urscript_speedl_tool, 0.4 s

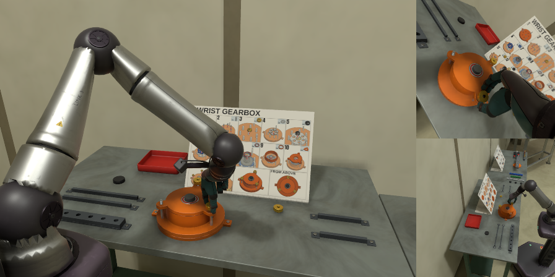R 1 497 773, 1 100 -1, -21 1 98, 30, tips 15 24 124, 23 69 125, 6 69 125, -9 40 61, -21 40 56. Base. Camera 586, -1 36 93, 100 1 0

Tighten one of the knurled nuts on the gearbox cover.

speedl(in_tool([0.001, 0.001, 0.002, -0.01, 0.01, -2.11]), a=5)
rq_move(176)
set_thumb([0.000, 0.000, 0.000])
set_index([0.000, 0.002, 0.000])
set_middle([0.000, 0.000, 0.000])
set_ring([0.000, 0.000, 0.006])
set_little([-0.002, 0.000, 0.003])
set_base([0.000, 0.000, 0.000])
